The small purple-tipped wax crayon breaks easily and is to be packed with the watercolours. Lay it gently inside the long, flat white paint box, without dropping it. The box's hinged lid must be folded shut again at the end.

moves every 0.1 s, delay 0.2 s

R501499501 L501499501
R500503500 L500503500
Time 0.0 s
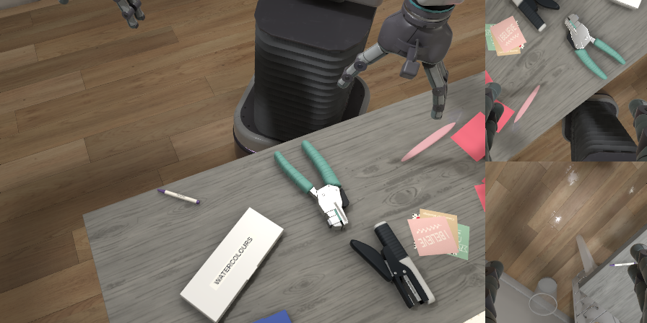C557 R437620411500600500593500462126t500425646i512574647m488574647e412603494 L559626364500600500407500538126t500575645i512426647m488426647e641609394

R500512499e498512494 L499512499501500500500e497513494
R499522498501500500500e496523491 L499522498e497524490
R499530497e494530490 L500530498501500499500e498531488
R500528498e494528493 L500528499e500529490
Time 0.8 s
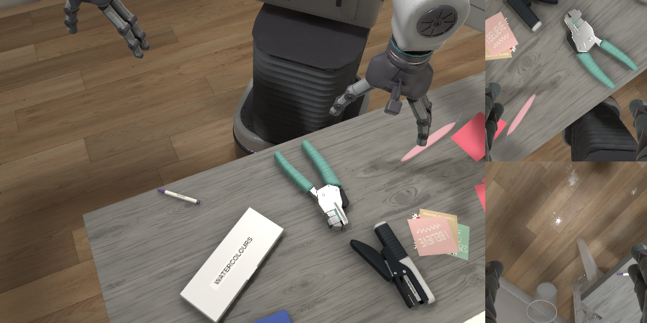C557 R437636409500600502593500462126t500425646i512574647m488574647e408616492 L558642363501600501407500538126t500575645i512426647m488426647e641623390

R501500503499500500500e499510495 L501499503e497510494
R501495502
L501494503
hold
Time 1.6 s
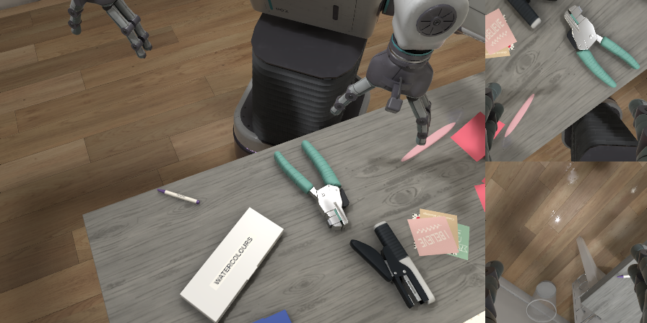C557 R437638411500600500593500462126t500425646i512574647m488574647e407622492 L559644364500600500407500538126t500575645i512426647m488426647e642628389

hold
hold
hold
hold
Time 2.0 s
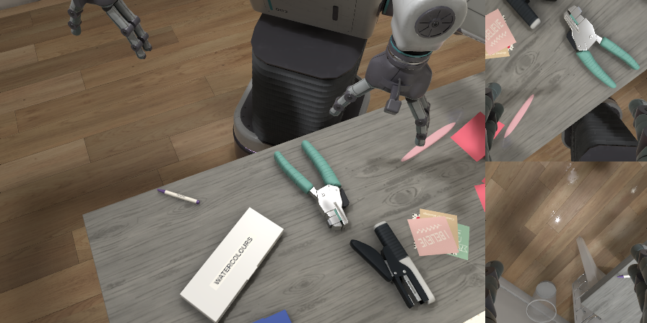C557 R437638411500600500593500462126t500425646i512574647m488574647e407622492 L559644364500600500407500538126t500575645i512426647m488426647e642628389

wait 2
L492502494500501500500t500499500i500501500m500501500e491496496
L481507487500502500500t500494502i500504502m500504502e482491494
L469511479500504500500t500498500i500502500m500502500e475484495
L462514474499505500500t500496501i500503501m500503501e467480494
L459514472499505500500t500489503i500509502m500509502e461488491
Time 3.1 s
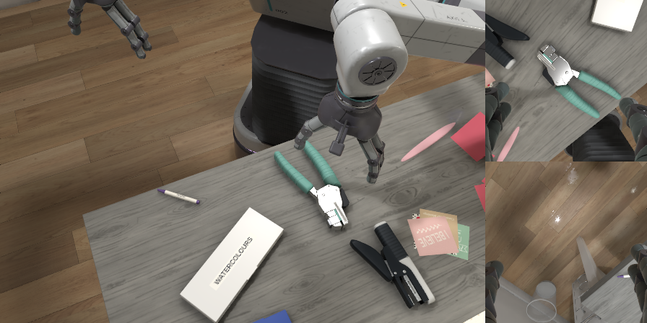C557 R437638411500600500593500462126t500425646i512574647m488574647e407622492 L538652349500600500411500545114t500565648i512434648m488434648e624620385

L457517470499505500500t500495501i500504501m500504501
L457516471499505501500t500486503i500511502m500511502
L457517471499505501500t500497500i500504500m500504500
L460519472499505501500t500500499i500502499m500502499
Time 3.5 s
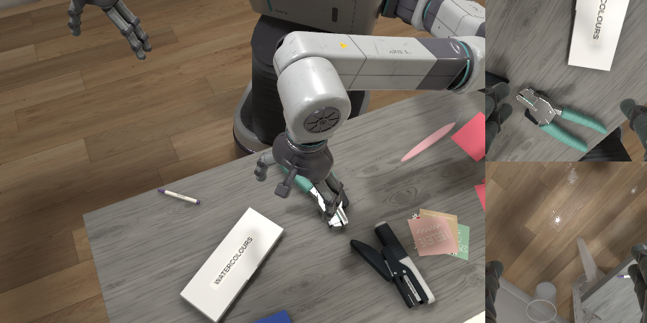C557 R437638411500600500593500462126t500425646i512574647m488574647e407622492 L520659336501600500414501552112t500565646i512436647m488436647e603622381

L464522475499505501500t500503498i500499499m500499499
L476529483t500499500i500502500m500502500e451517510
L488535492499502500500t500500499i500500499m500500499
L497532498
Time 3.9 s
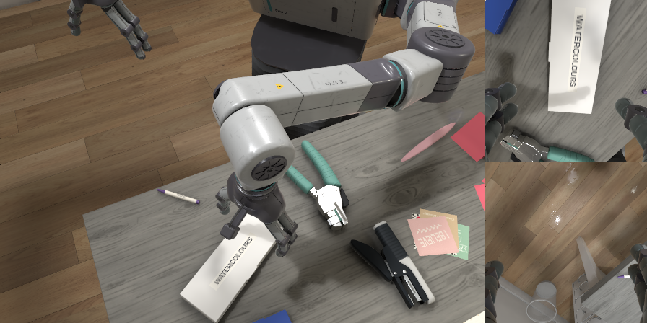C557 R437638411500600500593500462126t500425646i512574647m488574647e407622492 L503667324500600500418500558103t500561646i512441647m488441647e578628384

L500525501i500499500m500499500
L502513502
L502504502
hold
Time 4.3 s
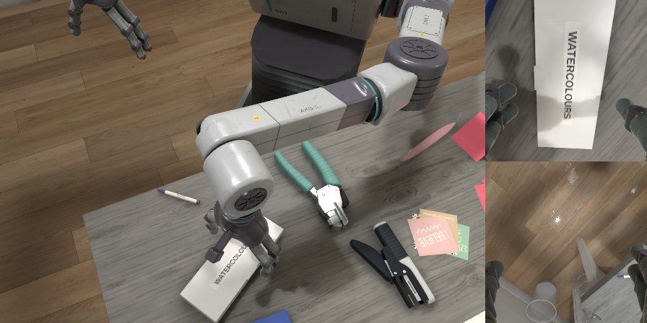C557 R437638411500600500593500462126t500425646i512574647m488574647e407622492 L499681322500600500419501559102t500560645i512441646m488441646e574633384

hold
hold
L501500503501500500500
L501501504
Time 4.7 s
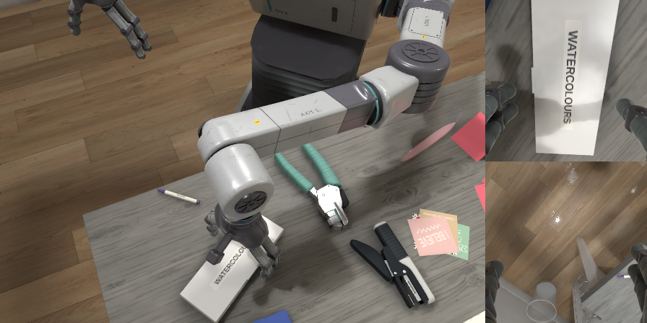C557 R437638411500600500593500462126t500425646i512574647m488574647e407622492 L499682322500600499419501559103t500561645i512441647m488441647e575634383

L501503504
L502503503
L502504503
L501504502
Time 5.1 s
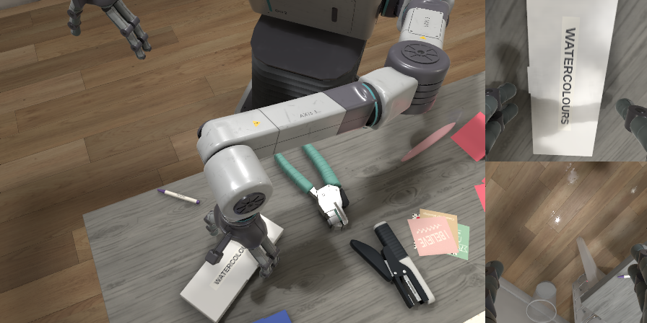C557 R437638411500600500593500462126t500425646i512574647m488574647e407622492 L499683323500600500419500559103t500561645i512441647m488441647e575635383

L501504502
L501504502500500501500
L502504501
L502504501
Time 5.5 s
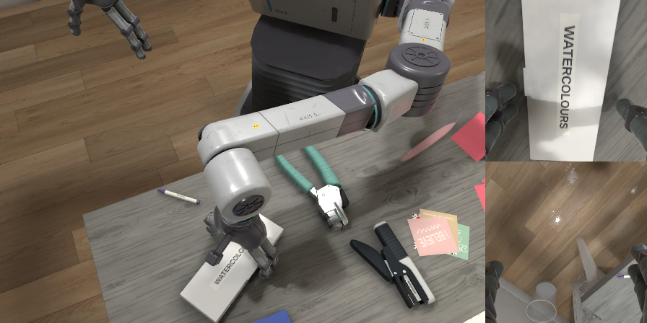C557 R437638411500600500593500462126t500425646i512574647m488574647e407622492 L499685323500600500419500559103t500561645i512441647m488441647e575636383

L502503502
L502503502
L502504501
L502504501
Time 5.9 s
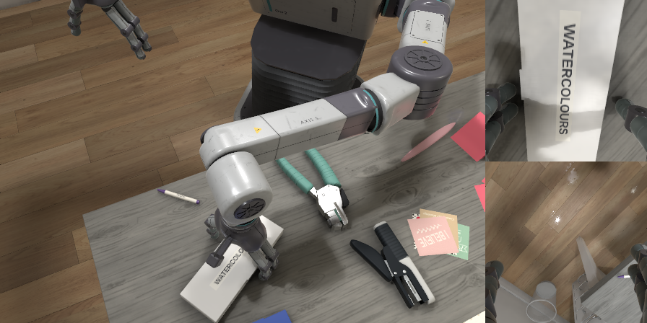C557 R437638411500600500593500462126t500425646i512574647m488574647e407622492 L499688323500600500419500559103t500561645i512441647m488441647e577637382

L502499501
L502498501
hold
hold
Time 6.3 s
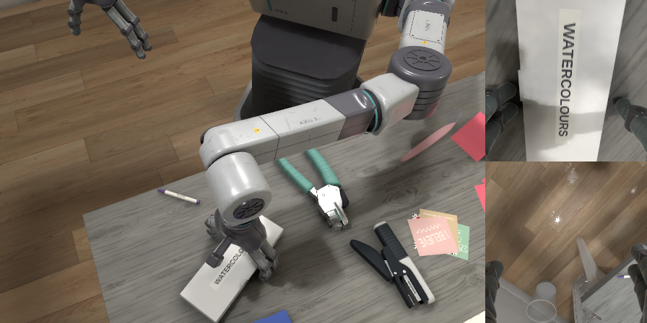C557 R437638411500600500593500462126t500425646i512574647m488574647e407622492 L499688323500600500419500559103t500561645i512441647m488441647e577637382

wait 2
Lt500496501i500502500m500502500
Lt500490501i500508500m500508500
Lt500488500i500511500m500511500
Lt500491500i500511500m500511500
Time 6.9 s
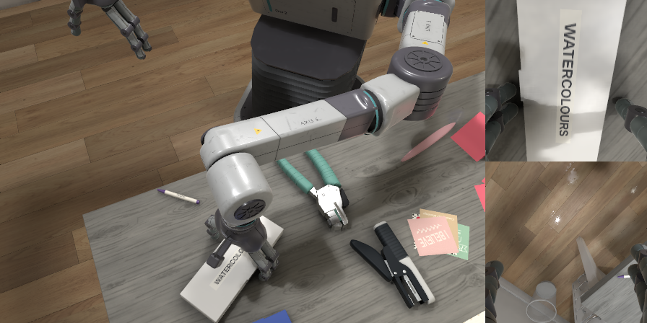C557 R437638411500600500593500462126t500425646i512574647m488574647e407622492 L499688323500600500419500559102t500560645i512441647m488441647e577637382

Lt500495500i500512496m500512496
Lt500496500i500507498m500507498
Lt500506500i500500501m500500501
Lt500495500i500505502m500504502
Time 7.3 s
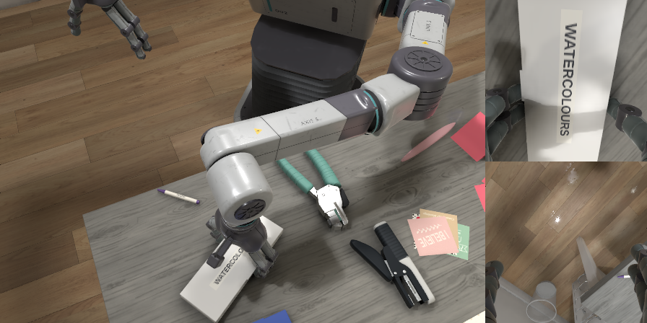C557 R437638411500600500593500462126t500425646i512574647m488574647e407622492 L499688323500600500419500559078t500549646i512454646m488454646e577637382

Lt500484500i500513501m500513501
Lt500477498i500519498m500519498
Li500518498m500518498
Lt500474496i500522493m500521493
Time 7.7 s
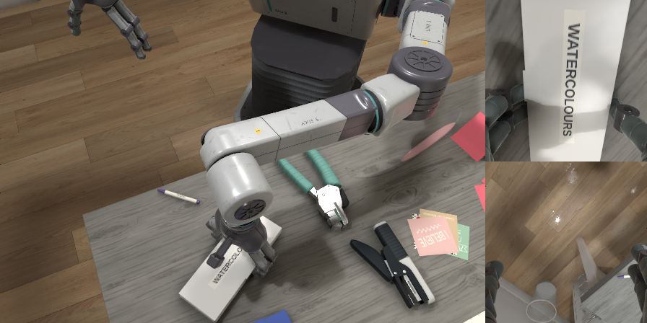C557 R437638411500600500593500462126t500425646i512574647m488574647e407622492 L499688323500600500419500559076t500549646i512456646m488456646e577637382

hold
Li500520493
Li500519495m500519495
hold
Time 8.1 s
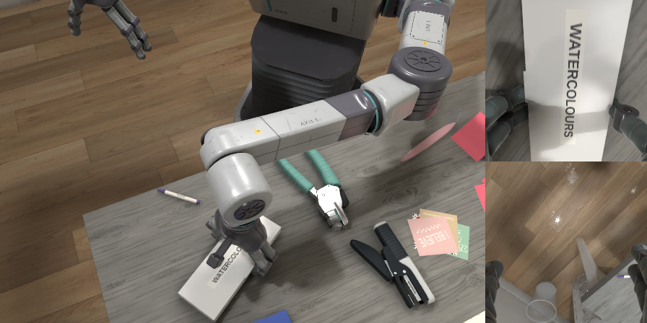C557 R437638411500600500593500462126t500425646i512574647m488574647e407622492 L499688323500600500419500559074t500549645i512458644m488458644e577637382

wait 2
L503497502
L504496502
L503497502
hold
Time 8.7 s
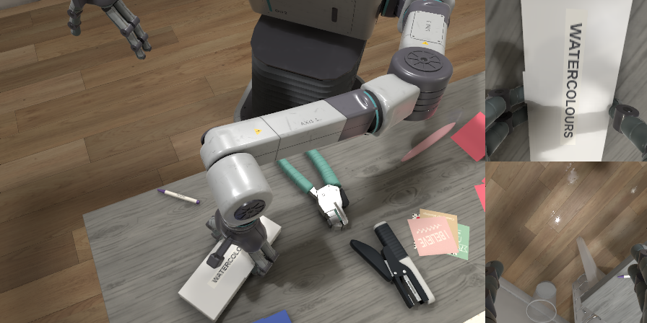C557 R437638411500600500593500462126t500425646i512574647m488574647e407622492 L499688323500600500419500559074t500549645i512458643m488458643e577637382

hold
L502498502494500503500
L503497503488500506500
L504496503485500508500
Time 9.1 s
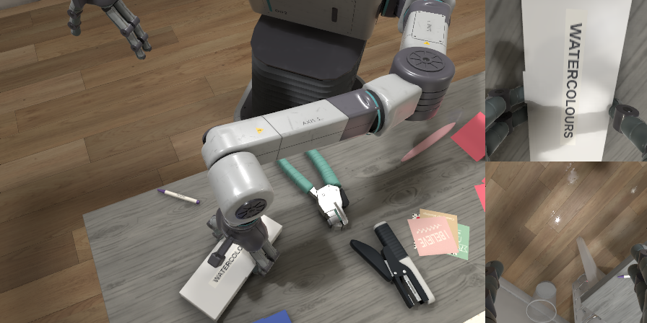C557 R437638411500600500593500462126t500425646i512574647m488574647e407622492 L499688323499600500419500559074t500549645i512458643m488458643e578637382

L503497504485500509500
L502499504486500509500
L502500503486500509500e528502497
L502500503485500509500
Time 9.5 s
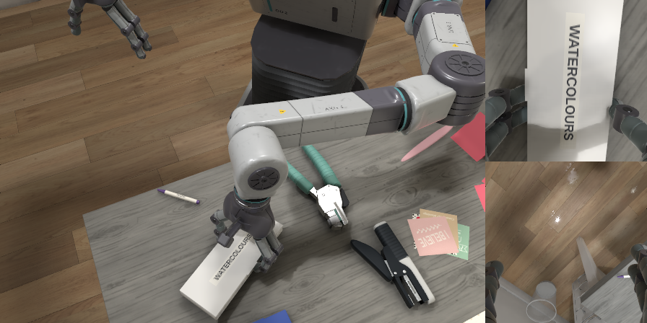C557 R437638411500600500593500462126t500425646i512574647m488574647e407622492 L500687324488597479419503559074t500549645i512458643m488458642e593636378

L503499503484500508500i500519497m500519498
L503499503485500508500
L502499503486500508500t500480498i500514498m500514499
L501499503491500506500t500493500i500505499m500505500
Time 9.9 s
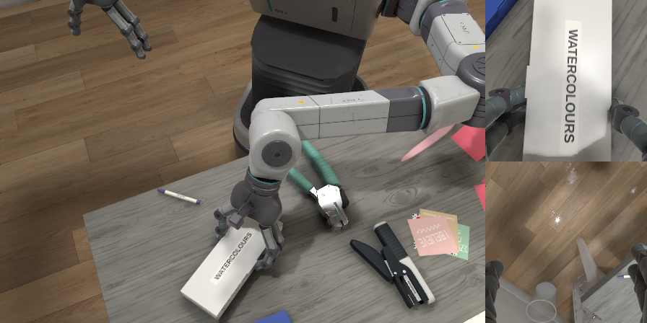C557 R437638411500600500593500462126t500425646i512574647m488574647e407622492 L500687324478589459419506558074t500549645i512458643m488458642e605637377

L500499503t500501500i500500501m500500501
Lt500501500i500499502m500499502
L500496501t500502500i500498503m500499503
L500493500505502501500i500498502m500499503e496497500
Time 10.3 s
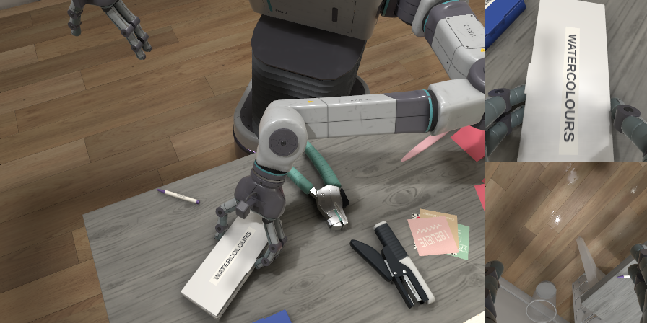C557 R437638411500600500593500462126t500425646i512574647m488574647e407622492 L500687325472582451418506557077t500551645i512457644m488456643e611639377

L499490499512504503500
L501488500516506505500t500499500
L502488501516507506500t500494500
L504488501515506508500i500503500m500503500
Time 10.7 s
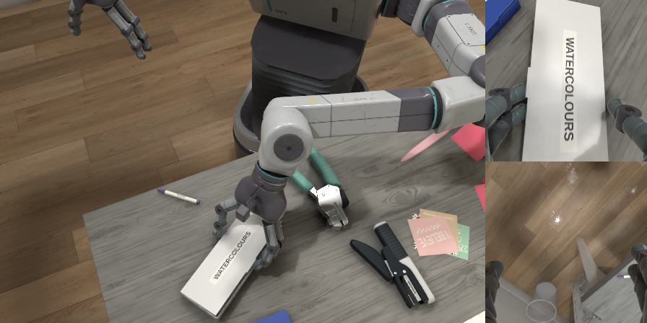C557 R437638411500600500593500462126t500425646i512574647m488574647e407622492 L499685325468586461420498560080t500552645i512455646m488454646e611637377

L504488500514503509500t500497500i500502499m500502499
L502490498512499510500t500498500i500503500m500502500
L500493498509496511500t500491500i500507500m500507500
L499496498506492511500t500482498i500513499m500513499
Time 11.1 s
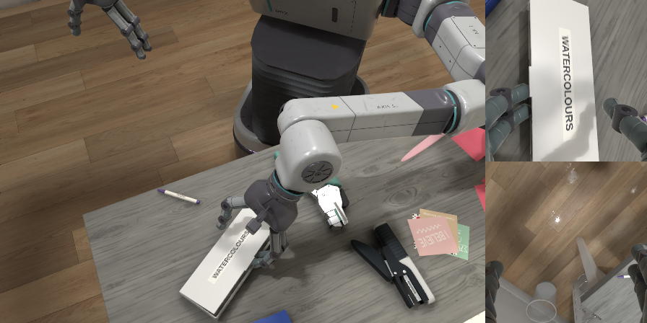C557 R437638411500600500593500462126t500425646i512574647m488574647e407622492 L500680325456588482426476563073t500547645i512457646m488457646e613639377

L498497498504489509500t500476496i500518496m500518496e504504500
L496497499502486507500t500483497i500513496
L496497498500483506500t500493499i500506497m500506497
L496499498499482503500t500502500i500499498m500499498
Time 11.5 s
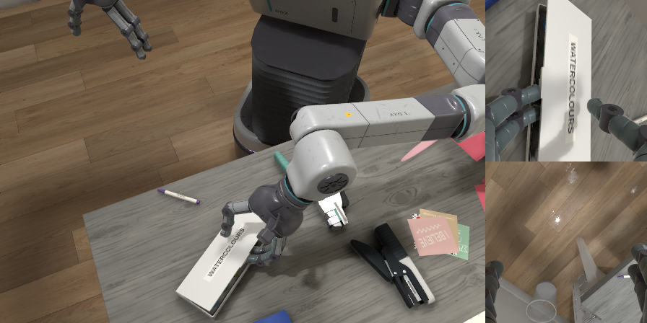C557 R437638411500600500593500462126t500425646i512574647m488574647e407622492 L499679324446582483423460550038t500526643i512471644m488471644e617642377

L495499498499481501500t500506500i500496499m500496499
L495498498499482500500t500519499i500485501m500485501
L496497498500485500500m500486501e486518497
L497493499501490501500e488522497
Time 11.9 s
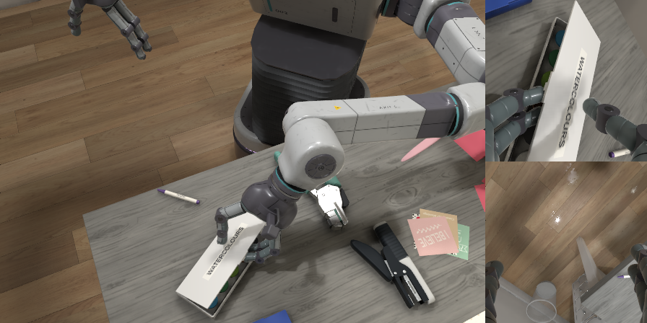C557 R437638411500600500593500462126t500425646i512574647m488574647e407622492 L497679323450580468414458529039t500527642i512472641m488472642e616641377

L498491502502497502500e491514498
L498486503502502502500t500501500
L497484506502505502500
L496485506502507502500
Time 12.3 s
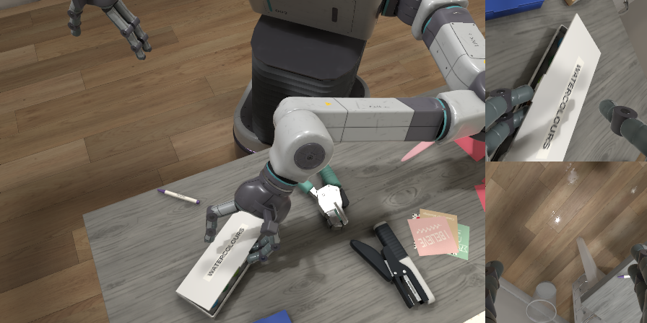C557 R437638410500600500593500462126t500425646i512574647m488574647e407622492 L495677322452580464412456519065t500542641i512459643m488460642e613646377

L495485506503508503500
L494485507504509503500
L494485508504509502500
L496490506503506501500
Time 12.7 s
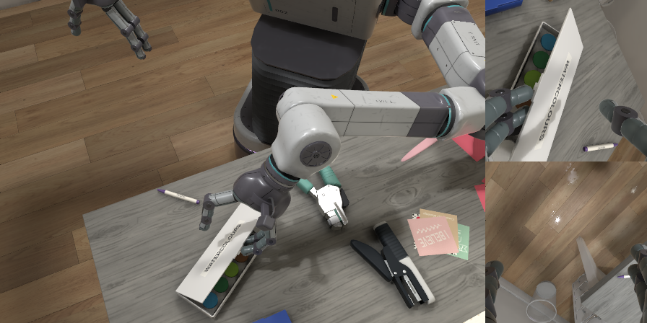C557 R437638411500600500593500462126t500425646i512574647m488574647e407622492 L493671325446580473416452525066t500542642i512459643m488459642e612645377

hold
L501498501500501500500
hold
hold
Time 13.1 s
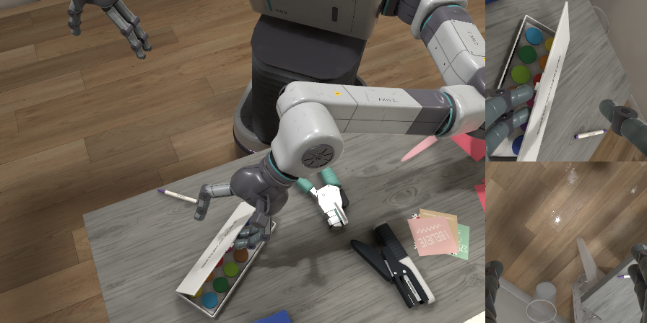C557 R437638411500600500593500462126t500425646i512574647m488574647e407622492 L491668326444580479419450530066t500542642i512459643m488459642e611644377

hold
hold
L501499500
hold
L500499500
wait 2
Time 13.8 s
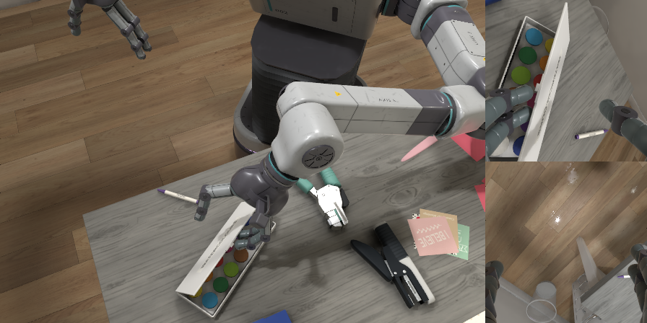C557 R437638411500600500593500462126t500425646i512574647m488574647e407622492 L491668326444580479419450530066t500542642i512459643m488459642e611645377

hold
L497493505501500500500
L492488509501502501500
L486486512502505501500e485494500
L483488514502507501500
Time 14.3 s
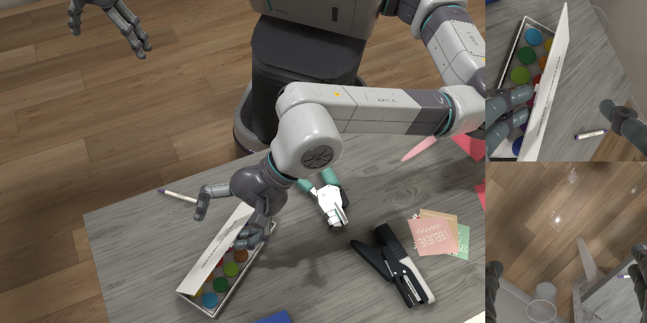C557 R437638411500600500593500462126t500425646i512574647m488574647e407622492 L491668326444580480419450530066t500542642i512459643m488459642e610644377

L480491516502509501500
L479495518503510501500
L480500517503510500500
L485501513502508500500
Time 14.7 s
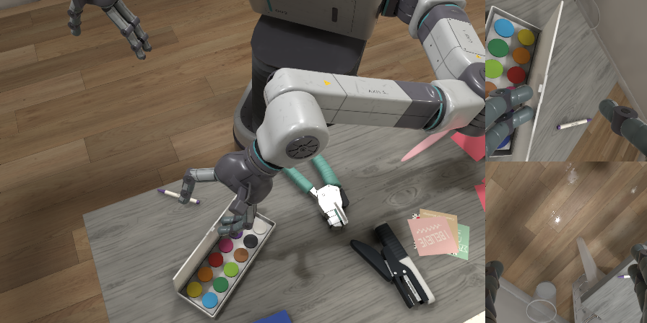C557 R437638411500600500593500462126t500425646i512574647m488574647e407622492 L483663332441580487422448536066t500542642i512459643m488459642e604642377

L492494508501506500500
L500485503501505501500
L507476498501504501500
L511474496500503499500t500498497i500502497m500502497e496488503
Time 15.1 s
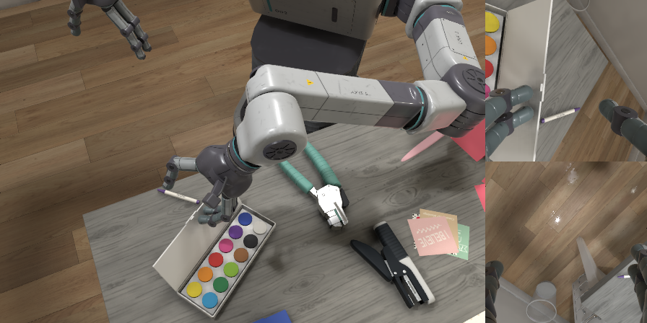C557 R437638411500600500593500462126t500425646i512574647m488574647e407622492 L476663338440580497427447543066t500542642i512459643m488459642e597643377

L507481500497508497500t500497500i500502500m500502500
L502491504495513495500t500492499i500505499m500506499
L497500508494516494500t500498496i500503495m500503495
L495501508494516494500t500497498i500501499m500501499
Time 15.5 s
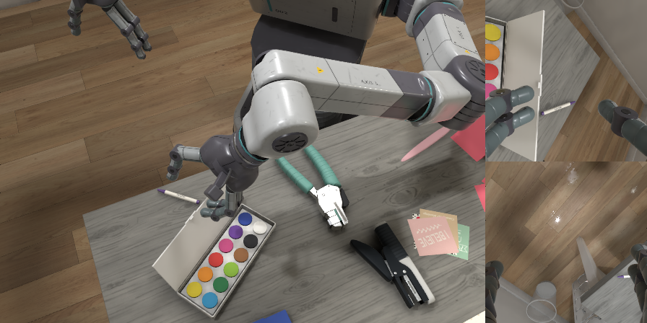C557 R437638411500600500593500462126t500425646i512574647m488574647e407622492 L479654337441581501430448549063t500540640i512461641m488461641e596638378

L495501510494517494500t500494499i500505499m500505499
L495501511493517494500t500501497i500502494m500502494
L495501510493517494500t500501494
L495501510494517493500t500502494i500501493m500501493
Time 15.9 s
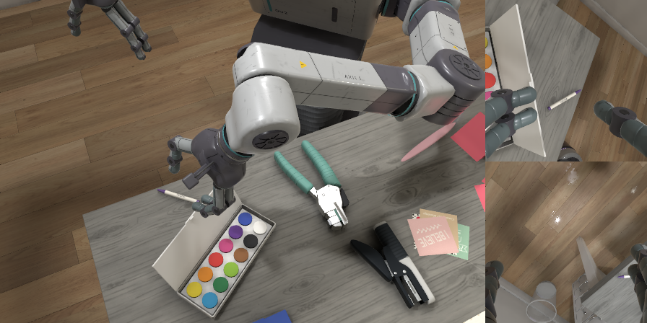C557 R437638411500600500593500462126t500425646i512574647m488574647e407622492 L477655340449586507440459569054t500535638i512464640m488464639e588636379

L495502510494517493500t500499495i500503496m500503496
L495502511493517494500t500496497i500504498m500504498
L495501511493517494500t500497498i500504499m500504499
L495500510494516494500t500495499i500505500m500505500e475492512
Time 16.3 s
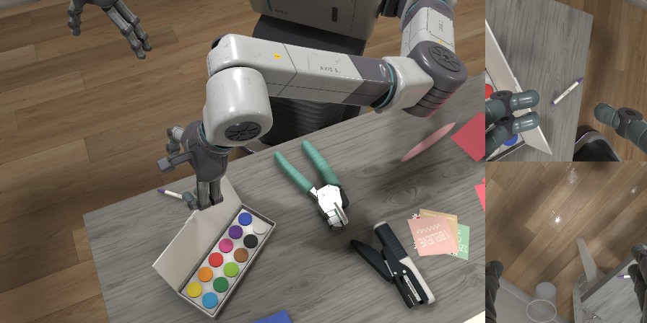C557 R437638411500600500593500462126t500425646i512574647m488574647e407622492 L474657344460591510456471585049t500535631i512468631m488468631e579634382

L495501510494516494500t500498500i500505500m500505500
L496502510493517494500t500495500i500505500m500505500
L496504510493518493500t500494500i500504500m500504500
L496504509493517493500t500495500i500505500m500505500
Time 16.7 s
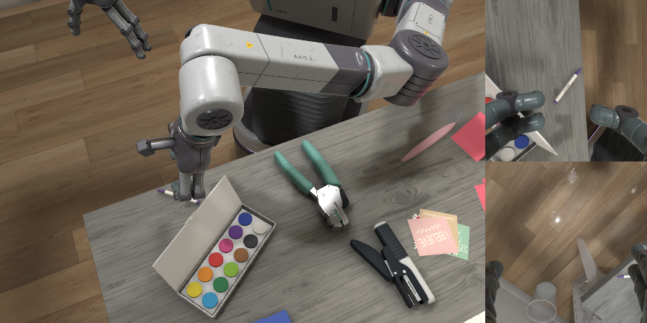C557 R437638411500600500593500462126t500425646i512574647m488574647e407622492 L472658348471595510476483596039t500530629i512474631m488474630e572631386

L497504508494516494500t500497500i500504500m500504500
L497506508494517494500t500497500i500504500m500504500
L496512509494517493500t500497500
L496521510495517492500t500496500
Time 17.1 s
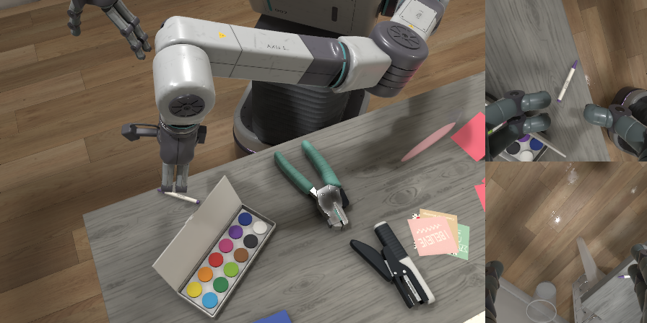C557 R437638411500600500593500462126t500425646i512574647m488574647e407622492 L470660351482598507500493600028t500525630i512479631m488479630e564630390

L497532508496516492500t500499499i500502499m500502499
L499538504496514492500t500496497i500505498m500505498e485515507
L501537502497510494500t500500499i500501500m500501500
L502533501498505497500t500499501i500499501m500498501
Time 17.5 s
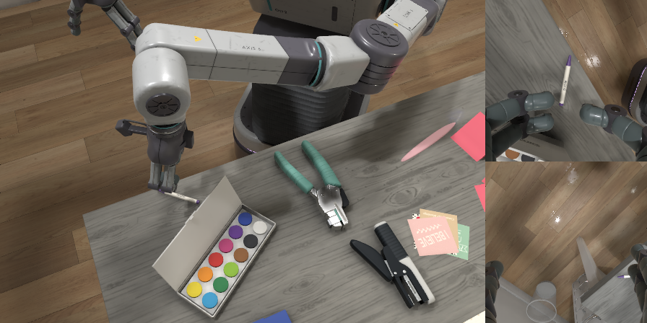C557 R437638411500600500593500462126t500425646i512574647m488574647e407622492 L468669354494600503524499597022t500521629i512482630m488482630e557633393

L503527501
L503521502500501500500m500498501
L502511502i500499500
L501503501
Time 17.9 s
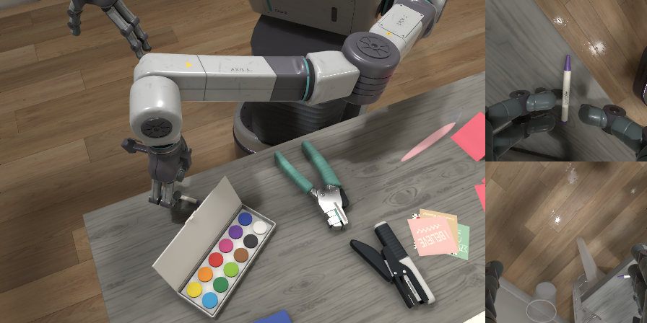C557 R437638411500600500593500462126t500425646i512574647m488574647e407622492 L468684354500600500533500594020t500520629i512483630m488482630e557639392

hold
hold
hold
hold
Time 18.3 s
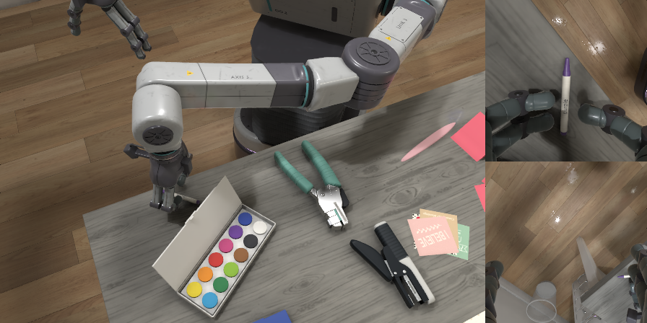C557 R437638411500600500593500462126t500425646i512574647m488574647e407622492 L468687354500600500534500594021t500520629i512482631m488481631e557641391

L503498501
hold
hold
hold
L503502500
